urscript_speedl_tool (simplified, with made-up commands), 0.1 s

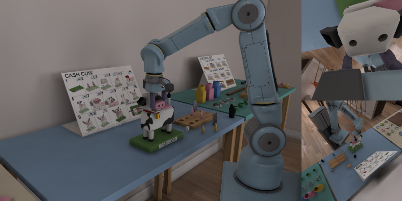R 16 274 921, 0 100 0, 68 0 73, 53. Base. Camera 461, 0 27 96, 100 -2 0

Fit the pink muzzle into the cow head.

speedl(in_tool([-0.001, 0.000, 0.036, 0.00, 0.00, 0.00]), a=5)
rq_move(101)
set_base([0.000, 0.000, 0.00])
